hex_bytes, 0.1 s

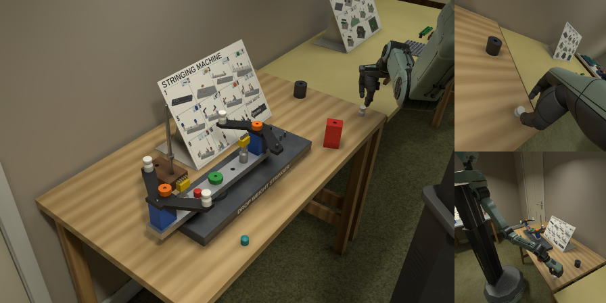R 512 824 1456, 0 100 0, -6 0 100, 23, tips 19 27 148, 19 86 149, 8 52 89, -14 48 80. Base. Camera 895, 0 59 81, 100 -1 0

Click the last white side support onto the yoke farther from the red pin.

8077FA811800800800CCE800800800800800800800800800800800800800800800
